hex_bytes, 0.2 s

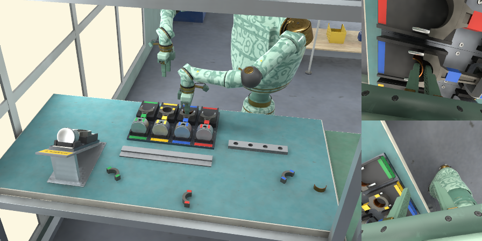R -65 991 1866, 1 100 0, 33 0 94, 50. L 41 1097 1654, 0 100 0, -17 0 -99, 11. Base. Camera 1152, 0 57 82, 100 -1 0

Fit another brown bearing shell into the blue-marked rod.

8008008008008008008AC8027F97C8800800800E5A800800800
